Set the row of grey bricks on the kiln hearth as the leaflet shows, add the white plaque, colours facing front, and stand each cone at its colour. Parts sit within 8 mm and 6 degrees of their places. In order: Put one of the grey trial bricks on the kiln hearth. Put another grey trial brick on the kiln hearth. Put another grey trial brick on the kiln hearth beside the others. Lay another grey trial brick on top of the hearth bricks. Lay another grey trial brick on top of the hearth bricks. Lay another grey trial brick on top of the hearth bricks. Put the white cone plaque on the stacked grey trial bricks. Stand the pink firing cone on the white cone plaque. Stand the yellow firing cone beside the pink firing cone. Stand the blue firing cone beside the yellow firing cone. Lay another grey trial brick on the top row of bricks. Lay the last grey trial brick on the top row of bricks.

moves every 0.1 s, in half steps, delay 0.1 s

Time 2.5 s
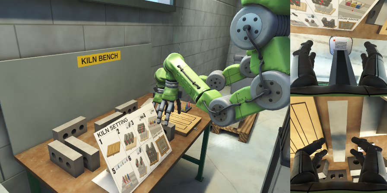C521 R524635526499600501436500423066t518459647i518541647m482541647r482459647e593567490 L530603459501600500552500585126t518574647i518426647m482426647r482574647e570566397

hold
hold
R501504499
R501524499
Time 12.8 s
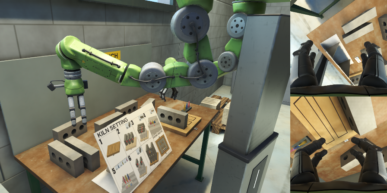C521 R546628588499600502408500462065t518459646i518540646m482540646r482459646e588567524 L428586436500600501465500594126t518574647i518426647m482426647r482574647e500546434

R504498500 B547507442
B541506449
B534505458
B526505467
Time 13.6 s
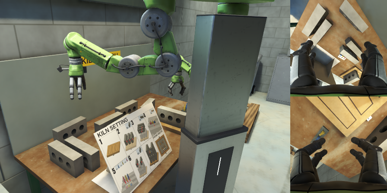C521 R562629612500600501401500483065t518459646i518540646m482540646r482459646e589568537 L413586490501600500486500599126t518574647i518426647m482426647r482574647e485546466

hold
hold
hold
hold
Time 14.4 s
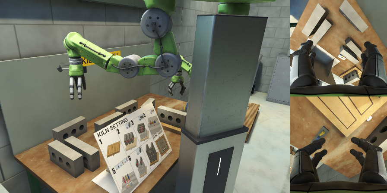C521 R562629611500600502401500483065t518459646i518540646m482540646r482459646e589567538 L413586489501600501486500599126t518574647i518426647m482426647r482574647e485546466

R502506498e499506504 L502504498e498506502
R500520500e499520504 L502520500e498520502
R500536500e500534502 L502536500e498536502
R500548500e500542502 L502548500e500546502
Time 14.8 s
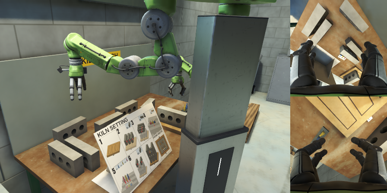C521 R562632611500600502401500483065t518459646i518540646m482540646r482459646e589571538 L414589489501600501486499599126t518574647i518426647m482426647r482574647e485550466

R502554498e500546502 L500552498e500552500
R502550498e500546500 L502550498e500550500
R502542498e500544502 L502542498e500546500
R502536498e500544502 L502536498e498540502
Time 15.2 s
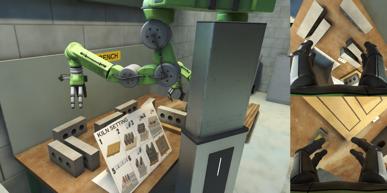C521 R562642611500600501401500483065t518459646i518540646m482540646r482459646e589579538 L413599489500600501486500599126t518574647i518426647m482426647r482574647e485559466

R502524498e500538502 L502526498e498532502
hold
hold
hold
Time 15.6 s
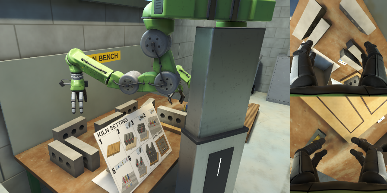C521 R562647611500600502401500483065t518459646i518540646m482540646r482459646e589586538 L414604489500600501486499599126t518574647i518426647m482426647r482574647e485565467

hold
hold
R483494494500504500500
R459488489500508500500
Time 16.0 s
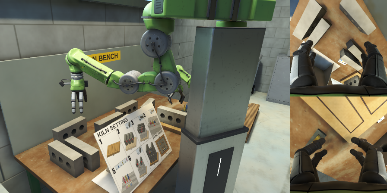C521 R561647611500600502401500484065t518459646i518540646m482540646r482459646e588586538 L414605489500600501486499599126t518574647i518426647m482426647r482574647e485565467

R434480484500516500500
R414474481500524500500
R404470481500528500500
R402470479500530500500
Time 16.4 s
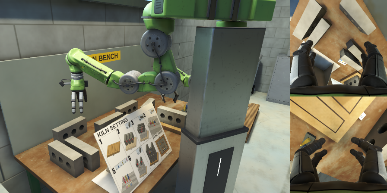C521 R544642607501600502400501500065t518459646i518540646m482540646r482459646e581582539 L414605489500600501486500599126t518574647i518426647m482426647r482574647e485565467

R404472481500534502500
R405474484500534502500 L502498498
R406474482500532502500
R408474480500528502500
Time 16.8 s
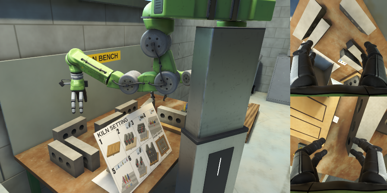C521 R525637604501600502402501522065t518459646i518540646m482540646r482459646e573577541 L413605489500600501486500599126t518574647i518426647m482426647r482574647e485565467

R422476483500522502500
R437480487500516502500
R461488490
R479492493500504502500
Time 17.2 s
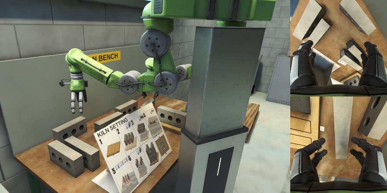C521 R509633601501600501407501536065t518459646i518540646m482540646r482459646e562570543 L413605489501600501486499599126t518574647i518426647m482426647r482574647e485565466

R491496496
R496496499
R500500498
R500498498502500500500
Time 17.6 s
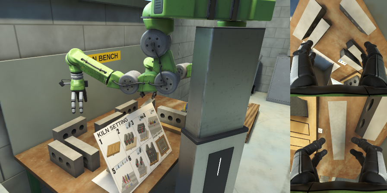C521 R507632601500600501407500537065t518459646i518540646m482540646r482459646e560568544 L414605489500600501486499599126t518574647i518426647m482426647r482574647e485565466

hold
hold
R504500499
hold
R506500499
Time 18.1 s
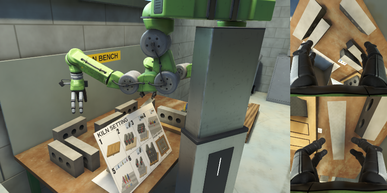C521 R507632601501600502407500537065t518459646i518540646m482540646r482459646e560568543 L413605489501600501486499599126t518574647i518426647m482426647r482574647e485565466

R506500501
hold
hold
hold
R503522497
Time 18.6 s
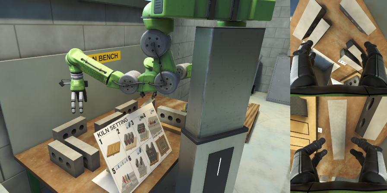C521 R507632601501600502407500537065t518459646i518540646m482540646r482459646e560568543 L413605489501600501486499599126t518574647i518426647m482426647r482574647e485565466

R503546495
R503556495498500500500
R503552497
R502540498
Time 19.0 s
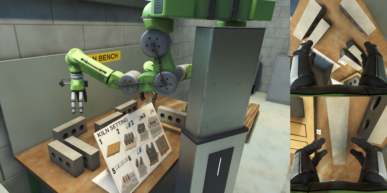C521 R507640600501600501407501537065t518459646i518540646m482540646r482459646e560570544 L413605489500600501486499599126t518574647i518426647m482426647r482574647e485565466

R502526498
R502512498
R502506498
hold
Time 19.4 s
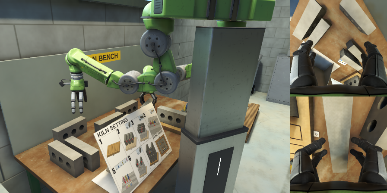C521 R507647600501600500407501537065t518459646i518540646m482540646r482459646e560571544 L413605489501600501486499599126t518574647i518426647m482426647r482574647e485565466

hold
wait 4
R502496498
hold
R502498498
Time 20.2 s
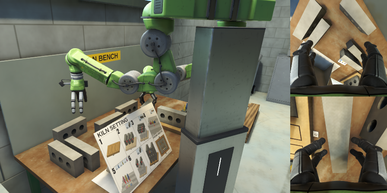C521 R507647600501600501407501537065t518459646i518540646m482540646r482459646e560571544 L413605489501600501486499599126t518574647i518426647m482426647r482574647e485565466

hold
Rt500503500i500497500m500497500r500503500
Rt500509500i500492500m500491500r500508500
Rt500512500i500488500m500488500r500512500
Rt500511500i500490500m500490500r500512500
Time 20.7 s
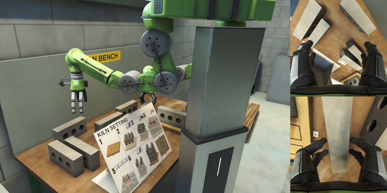C521 R507647600501600501407501537055t518465646i518535646m482535646r482463646e560571544 L413605489501600501486499599126t518574647i518426647m482426647r482574647e485565466

Rt500509499i500487498m500487498r500513498
Rt500521493i500470490m500469490r500529490
Rt500533486i500454477m500454477r500545478
Rt500534485i500452475m500452475r500547476
R502496498
R502486498t500533485
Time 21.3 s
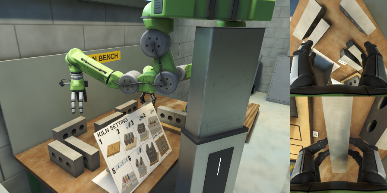C521 R507647600501600501407501537043t518471646i518530646m482530646r482471646e560571544 L413605489501600501486499599126t518574647i518426647m482426647r482574647e485565466

R502472498r500545477
R500448500e500496498
R498424502
R500416500
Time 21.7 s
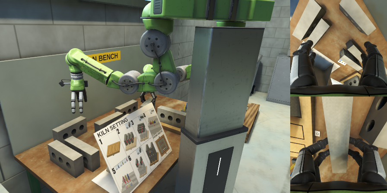C521 R507641600501600500407501537043t519471646i518530646m482530646r482471646e561571543 L413605489501600500486500599126t518574647i518426647m482426647r482574647e485565466

R502432498
R500454500
R500470502
hold
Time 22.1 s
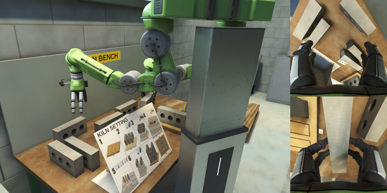C521 R507633600501600501407501537043t519471646i518530646m482530646r482471646e561569543 L413605489501600501486499599126t518574647i518426647m482426647r482574647e485565466

hold
hold
hold
R507462497502494500500
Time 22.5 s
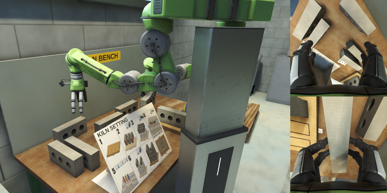C521 R507633600501600501407501537043t519471646i518530646m482530646r482471646e561569543 L413605489501600500486500599126t518574647i518426647m482426647r482574647e485565466

R513438497502486500500
R528412492500472502500
R547402483498460500500
R566402477500452500500
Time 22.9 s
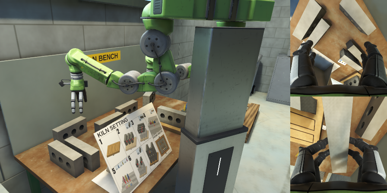C521 R511621599500600501403500523043t519471646i518530646m482530646r482471646e563568542 L413605489501600500486500599126t518574647i518426647m482426647r482574647e485565466

R584416473500446500500
R599442470498440500500
R603468469498438500500e559506464
R605494461498438498500
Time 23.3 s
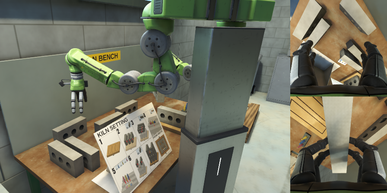C521 R531607592499600502403499477043t519471646i518530646m482530646r482471646e576569533 L414605489501600501486500599126t518574647i518426647m482426647r482574647e485565466

R598512452498440498500
R590532442498440498500
R579546435498442498500
R566558430498448498500
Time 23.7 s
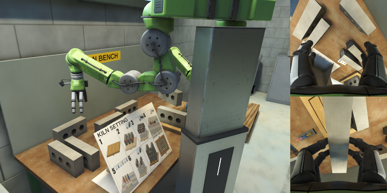C521 R548613583498600502419500442043t519471646i518530646m482530646r482471646e586575523 L414605489501600501486500599126t518574647i518426647m482426647r482574647e485565466

R554562432498456500500
R539564441498466500500
R528560455498478500500
R517554471500490500500
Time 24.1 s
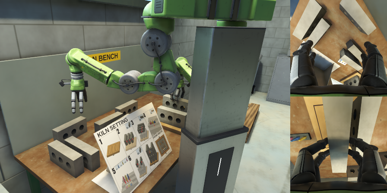C521 R559629569498600501441499420043t519471646i518530646m482530646r482471646e597590506 L414605489500600501486499599126t518574647i518426647m482426647r482574647e485565466

R510546484500496498500
R504530493r500546476
R501516496500500500500
R501506496
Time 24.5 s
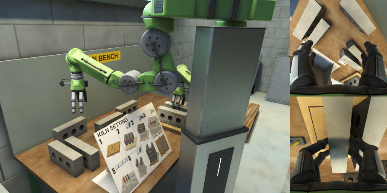C521 R560638567499600500442500419043t519471646i518530646m482530646r482471646e599594503 L414605489500600501486500599126t518574647i518426647m482426647r482574647e485565467

R501500496
Re501454496
hold
hold
hold
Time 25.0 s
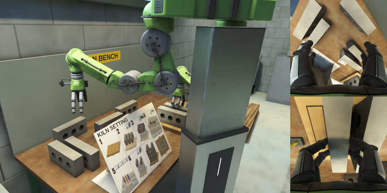C521 R560640567499600501442500419043t519471646i518530646m482530646r482471646e599595503 L414605489500600501486500599126t518574647i518426647m482426647r482574647e485565467

hold
R500492498
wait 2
R500500498t500526490i500462484m500462484r500537484
Rt500509498i500486497m500486497r500513497
Rt500499500i500500501m500500501r500499500
Rt500499500i500501500m500501500
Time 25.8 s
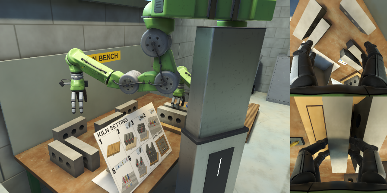C521 R560640567499600501442500419045t519470646i518531646m482530646r482470646e599595503 L414605489500600501486499599126t518574647i518426647m482426647r482574647e485565467

Rt500499500i500501500m500502500r500499500
Rt500499500i500502500r500499500
Rt500496500i500504500m500504500r500496500
Rt500495500i500505500r500495500
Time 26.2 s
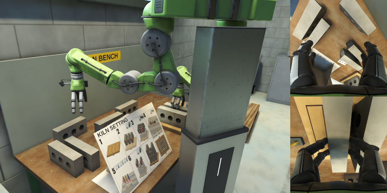C521 R560640567499600501442500419050t519468646i518533646m482533647r482467646e599595503 L413605489500600501486500599126t518574647i518426647m482426647r482574647e485565467

Rt500497500i500503500r500496500
Ri500501500r500498500
R502496498
R502478498
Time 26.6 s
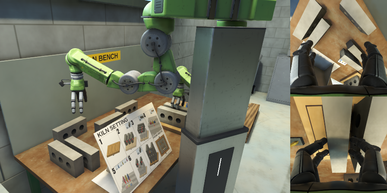C521 R560639567499600501442500419057t519464646i518537646m482536647r482463646e599595503 L414605489500600501486499599126t518574647i518426647m482426647r482574647e485565467

R506458499
R527450508
R551452519
R576464527
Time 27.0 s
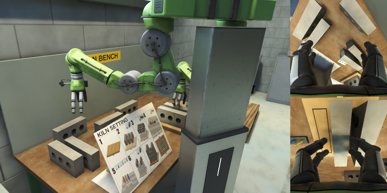C521 R563631568499600501442500419057t519464646i518537646m482536647r482463646e599592504 L413605489501600501486499599126t518574647i518426647m482426647r482574647e485565467

R592480528500504500500
R599498525500520500500
R600508521500536498500
R601518507500550498500
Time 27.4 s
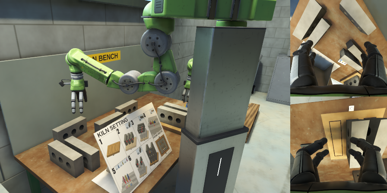C521 R585628574498600501431499427057t519464646i518537646m482536647r482463646e601590504 L414605489501600501486499599126t518574647i518426647m482426647r482574647e485565467

R604524494500560498500
R605526480500564498500
R602526471500564498500
R601524469500560498500
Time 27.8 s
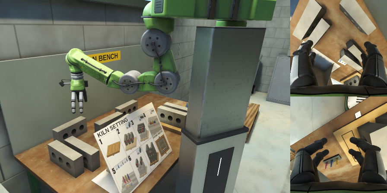C521 R604633572498600501409499459057t519464646i518537646m482536647r482463646e602591500 L414605489501600501486499599126t518574647i518426647m482426647r482574647e485565467

R599520468500552498500
R590518470500534498500
R577516474500518498500
R556512479
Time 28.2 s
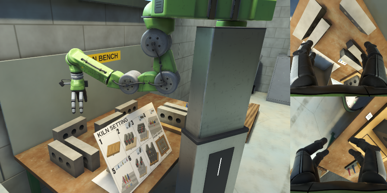C521 R623637566498600502401499489057t519464646i518537646m482536647r482463646e601593496 L414605489500600501486499599126t518574647i518426647m482426647r482574647e485565467

R534506487
R518502494
R511500496
hold
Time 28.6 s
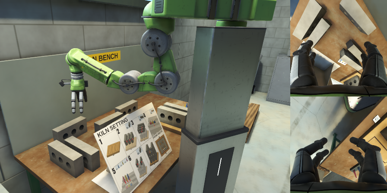C521 R630638564499600502400499491057t519464646i518537646m482536647r482463646e601594496 L414605489500600501486499599126t518574647i518426647m482426647r482574647e485565467

hold
hold
R502496500 L502494498
R502482500e500482502 L502480498e500482500
R502466498e500466500 L500464498e500466500
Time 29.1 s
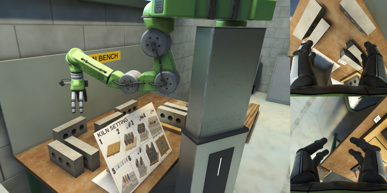C521 R630637564499600502400500491057t519464646i518537646m482536647r482463646e601592496 L414603489501600501486500599126t518574647i518426647m482426647r482574647e485563467

R501458496e500458500 L500456498e500458500
R500462498e500460500 L502462498e500462500
R500474498e500472500 L502474498e500474500
hold
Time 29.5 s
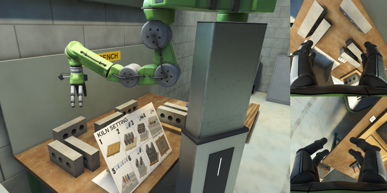C521 R630629564500600502400500491057t519464646i518537646m482536647r482463646e601584496 L414595489500600501486499599126t518574647i518426647m482426647r482574647e485556467

hold
hold
hold
L491510484t500498500i500502500m500502500r500498500
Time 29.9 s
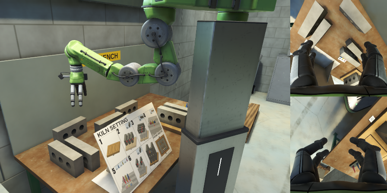C521 R630629564499600502400500491057t519464646i518537646m482536647r482463646e601584496 L414595489501600501486500599126t518574647i518426647m482426647r482574647e485556467

L480524469500502500500t500492500i500508500m500508500r500492500
L469540454500504500500t500488500i500512500m500512500r500488500
L461550443500506500500t500489500i500511500m500511500r500489500
L457558435500508502500t500492500i500504500m500504500r500496500
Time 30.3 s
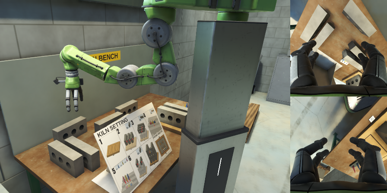C521 R630629564499600502400500491057t519464646i518537646m482536647r482463646e601584496 L407603480501600500489500599108t518562647i518438647m482438647r482562647e481559465

L453562433500508502500i500504500m500504500r500496500
L453562433500508502500t500498502i500513502m500513502r500487502
L453560433502508502500t500505500i500501500m500501500r500499500
L455560435502508502500t500500499i500499499m500499499r500501499
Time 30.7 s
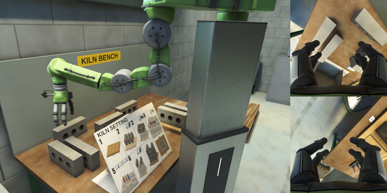C521 R630629564499600502400500491057t519464646i518537646m482536647r482463646e601584496 L397617466502600501495499600098t518559648i518446648m482446648r482554648e473563461

L458558440499506504500t500487500i500517500m500517500r500483500
L464548449499504504500t500498499i500499499m500499499r500501499
L472536461499504504500i500495499m500495499
L481522473t500506499
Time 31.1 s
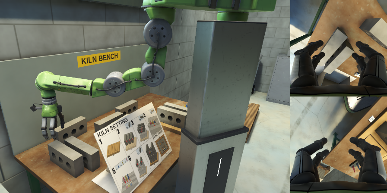C521 R630629564499600502400500491057t519464646i518537646m482536647r482463646e601584496 L389628456501600501498499600094t518556647i518447647m482447647r482553647e466565457

L492512482
L496506489r500502500
L497502493
hold
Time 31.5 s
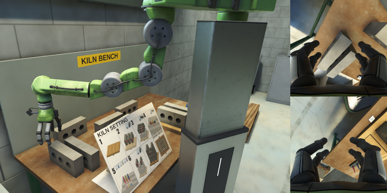C521 R630629564499600502400500491057t519464646i518537646m482536647r482463646e601584496 L387630453500600500499500600100t518558647i518442646m482442646r482558647e465565456

hold
hold
L502522500500502500500
L502548500
L502566500
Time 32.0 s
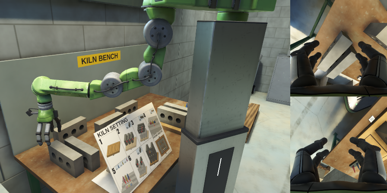C521 R630629564499600502400500491057t519464646i518537646m482536647r482463646e601584496 L387634453501600500500500600100t518558647i518442646m482442646r482558647e464566456

L498570500
L500570498
L502562498
L504544499
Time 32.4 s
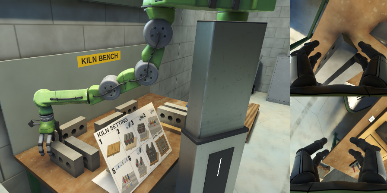C521 R630629564499600502400500491057t519464646i518537646m482536647r482463646e601584496 L387647453501600500500500600100t518558647i518442646m482442646r482558647e462569456

L504526501
L502514500
L500506498
L499508494
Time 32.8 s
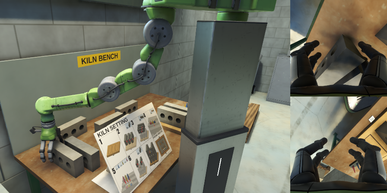C521 R630629564500600502400500491057t519464646i518537646m482536647r482463646e601584496 L387654453501600500500500600100t518558647i518442646m482442646r482558647e461570456

L498512489
L494508482500494500500
L491500474500488500500
L494498470500484500500
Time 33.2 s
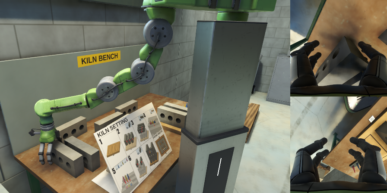C521 R630629564499600502400500491057t519464646i518537646m482536647r482463646e601584496 L386656451501600500498500600100t518558647i518442646m482442646r482559647e459570455

L495496468500482500500
L495496466500482500500r500495501
L497498465500482500500
L499498475500484502500r500493501
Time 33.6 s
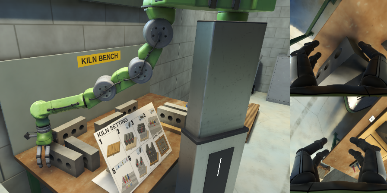C521 R630629564499600502400500491057t519464646i518537646m482536647r482463646e601584496 L384656445501600500484500599100t518558647i518442646m482442646r482562646e457568452

L501498486500490502500r500492502
L501498494r500492502
L502498498500498500500r500491502
hold
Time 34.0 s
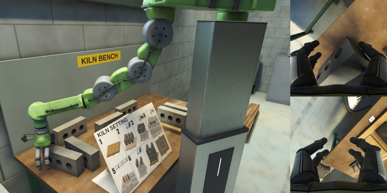C521 R630629564500600502400500491057t519464646i518537646m482536647r482463646e601584496 L384656443500600500478500598100t518558646i518442646m482442646r482560646e457568451

Lr500492501
Lr500492501
hold
L503494497
L503476497
L500454498r500492501
